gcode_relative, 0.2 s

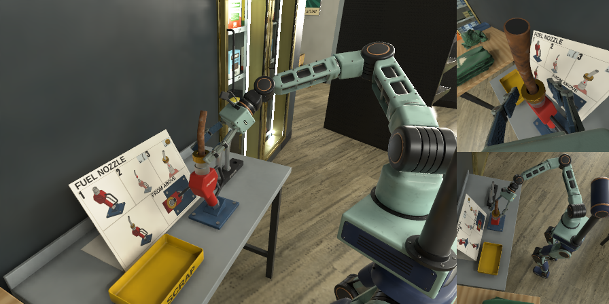R 524 264 287, 11 80 -59, 99 -13 1, 73. Camera -152 719 720, 68 -56 -47, -64 -77 0

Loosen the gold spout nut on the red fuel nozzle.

G91 G1 X-3.0 Y1.2 Z-0.1 A0.2 B0.2 C-14.3 S72.7
